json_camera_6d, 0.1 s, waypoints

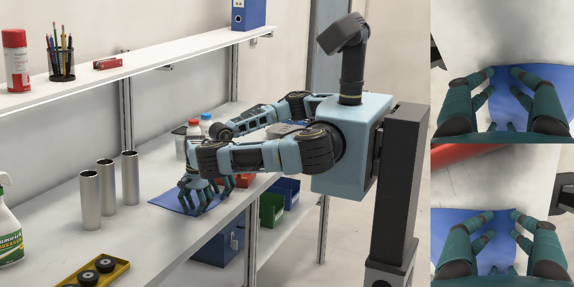R 16 174 2040, -1 95 32, 84 19 -51, 25, tips 18 -21 131, 19 20 131, -19 20 131, -19 -21 131. L -67 215 1917, -1 95 32, -84 -18 50, 25, tips 19 21 131, 19 -21 131, -19 -21 131, -19 21 131. Camera 839, 1 -95 -32
{"right": {"position": [0.016, 0.174, 2.040], "rotation": [0.542, -0.266, 0.797, 0.840, 0.187, -0.509], "gripper": 0.025, "thumb": [0.018, -0.021, 0.131], "index": [0.019, 0.020, 0.131], "middle": [-0.019, 0.020, 0.131], "ring": [-0.019, -0.021, 0.131]}, "left": {"position": [-0.067, 0.215, 1.917], "rotation": [-0.536, 0.267, -0.801, -0.844, -0.184, 0.503], "gripper": 0.025, "thumb": [0.019, 0.021, 0.131], "index": [0.019, -0.021, 0.131], "middle": [-0.019, -0.021, 0.131], "ring": [-0.019, 0.021, 0.131]}}

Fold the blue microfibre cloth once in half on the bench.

{"right": {"position": [0.016, 0.176, 2.041], "rotation": [0.542, -0.267, 0.797, 0.840, 0.185, -0.510], "gripper": 0.016, "thumb": [0.019, -0.016, 0.131], "index": [0.019, 0.015, 0.131], "middle": [-0.019, 0.016, 0.131], "ring": [-0.019, -0.017, 0.131]}, "left": {"position": [-0.067, 0.219, 1.919], "rotation": [-0.536, 0.265, -0.801, -0.844, -0.181, 0.505], "gripper": 0.016, "thumb": [0.019, 0.016, 0.131], "index": [0.019, -0.016, 0.131], "middle": [-0.019, -0.017, 0.131], "ring": [-0.019, 0.016, 0.131]}}
